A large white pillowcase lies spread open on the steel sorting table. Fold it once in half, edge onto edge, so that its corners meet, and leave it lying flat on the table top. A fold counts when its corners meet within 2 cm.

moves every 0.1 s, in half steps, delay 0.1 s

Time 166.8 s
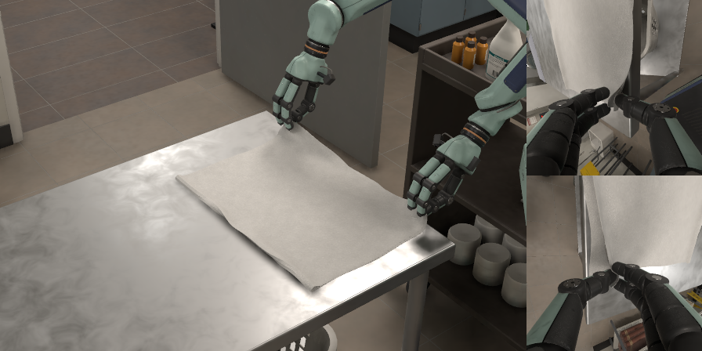C535 R517784723466590475426457447000t500493678i515505679m485509679e618680724 L588788636443571460558570541006t500511677i515484678m485483678e658664625

Lt500495500i500504500m500504500
Lt500495500i500504500m500504500
Lt500497500i500505500m500504500
Li500505500m500504500
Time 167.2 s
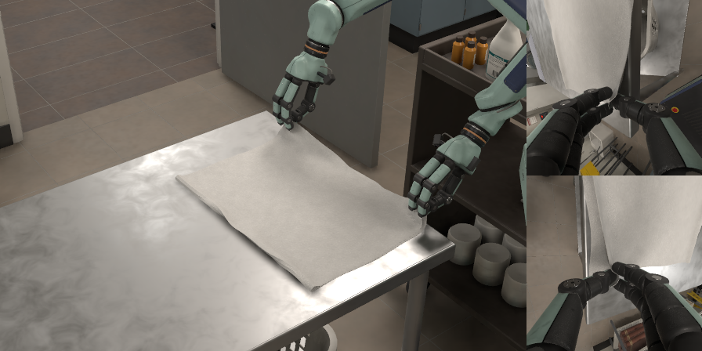C535 R517784723466590475426457447000t500493678i515505679m485509679e618680724 L588788636443571460558570541000t500505677i515489678m485488678e658664625

Li500505500m500505500
Li500506499m500505500
Li500507499m500506500
Lm500507499
Lt500493497i500506498m500505498
Lt500483492i500512494m500512494
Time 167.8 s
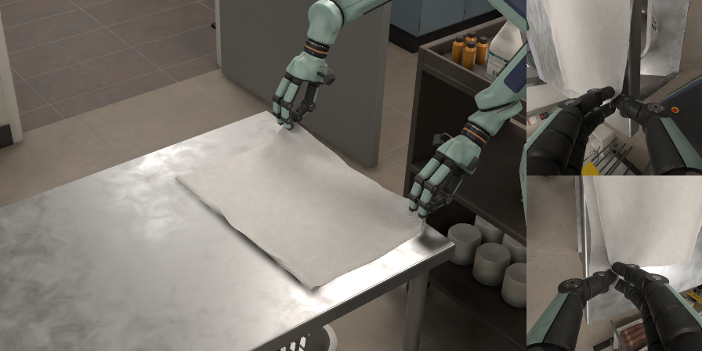C535 R517784723466590475426457447000t500493678i515505679m485509679e618680724 L588788636443571460558570541000t500507678i515493679m485493679e658664625

Lt500475486i500519490m500518490
Lt500473484i500521489m500520489
Lt500474485m500519490
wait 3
R503494500 L500496500
R503488500 L500490500
R500482497 L496480498501500499500
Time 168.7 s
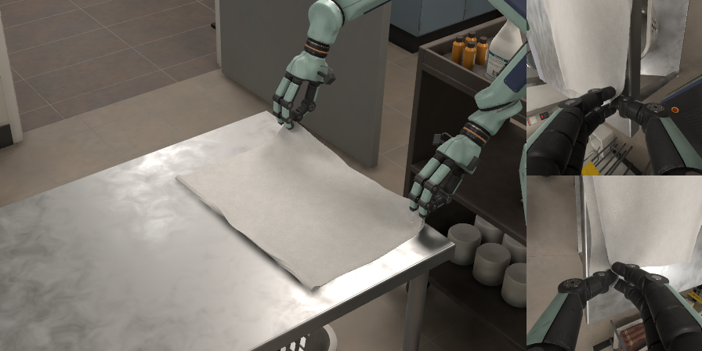C535 R517783723466590475426457447000t500493678i515505679m485509679e618679724 L588787636443571460558570541000t500506677i515494678m485493678e658663625

R497478494499500501500 L490472495502500496500
R493468493 L481462488506500492500
R490460490500500503500e510486499 L475454482509500486500
R489456485498500504500e510484499 L467448476510500485500
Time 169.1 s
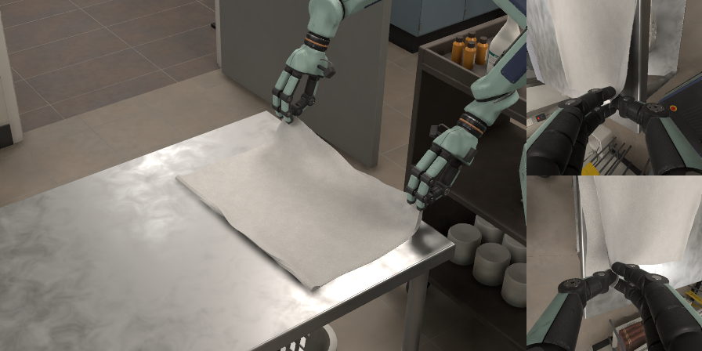C535 R516776721464590475427456448000t500493678i515505679m485509679e620676723 L585779634447576463563565543000t500506677i515494678m485493678e652654618

R488458484496502504500 L463446475512500483500
R489458488 L464448476512500483500
R490460490497500503500 L467450476510498485500
R492464491498500504500 L474458481509500486500
